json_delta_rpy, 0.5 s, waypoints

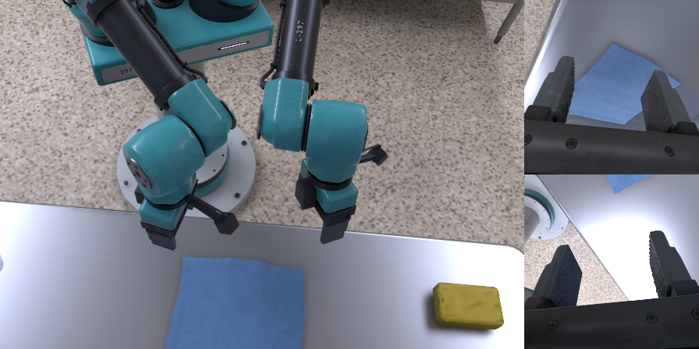R 717 -189 1027, 0 0 -100, 77 -63 0, 66. L 793 41 1028, 21 -5 -98, 98 1 21, 65. Camera 1102 -242 1795, -46 24 -85, 37 93 7

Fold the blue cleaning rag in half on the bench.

{"right": {"position": {"x": 21.8, "y": 0.6, "z": -16.2}, "rotation": {"roll": 0.0, "pitch": 0.1, "yaw": 8.2}, "grip": 0.59}, "left": {"position": {"x": 25.1, "y": -28.5, "z": -17.2}, "rotation": {"roll": 1.5, "pitch": -1.8, "yaw": -14.1}, "grip": 0.60}}
